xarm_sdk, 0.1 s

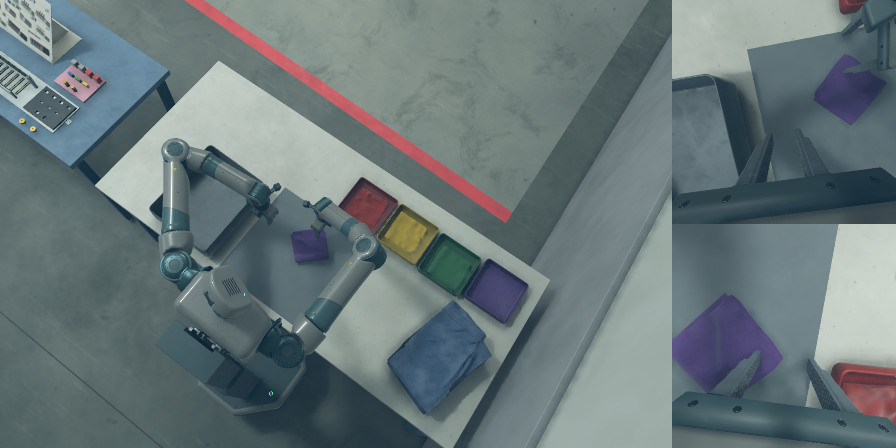R 617 1 817, 4 -1 -100, 100 -2 4, 84. L 463 200 947, 0 0 -100, -3 -100 0, 40. Base. Camera -34 -400 2976, 30 16 -94, 58 -81 5
right.set_servo_cartesian([617.0, 1.1, 816.8, 177.6, 0.3, 88.9])
right.set_gripper_position(558)
left.set_servo_cartesian([463.0, 199.5, 947.0, 179.9, 0.0, -1.6])
left.set_gripper_position(266)
base.move(0.0, 0.0, 0.0)

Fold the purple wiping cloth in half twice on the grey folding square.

right.set_servo_cartesian([622.9, 0.9, 815.8, 177.5, 0.3, 88.9])
left.set_servo_cartesian([462.7, 199.5, 947.0, 179.9, 0.0, -1.6])
base.move(0.0, -0.1, 0.0)
